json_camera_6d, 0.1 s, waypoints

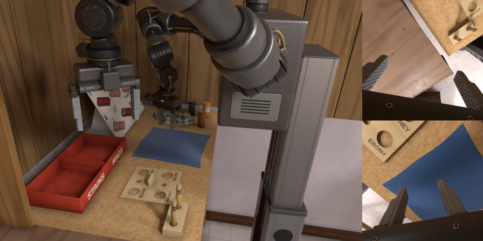R -59 13 1186, -3 91 42, -79 -28 55, 51. L -155 -4 625, -3 91 42, 87 -18 46, 110. Base. Camera 683, 3 -91 -42
{"right": {"position": [-0.059, 0.013, 1.186], "rotation": [-0.616, 0.316, -0.721, -0.787, -0.280, 0.550], "gripper": 0.051}, "left": {"position": [-0.155, -0.004, 0.625], "rotation": [-0.493, -0.379, 0.783, 0.869, -0.182, 0.460], "gripper": 0.110}, "base": [0.000, 0.000, 0.000]}

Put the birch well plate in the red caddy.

{"right": {"position": [-0.059, 0.013, 1.186], "rotation": [-0.616, 0.316, -0.721, -0.787, -0.280, 0.550], "gripper": 0.051}, "left": {"position": [-0.156, -0.004, 0.625], "rotation": [-0.486, -0.383, 0.786, 0.873, -0.178, 0.453], "gripper": 0.110}, "base": [-0.005, 0.000, 0.176]}
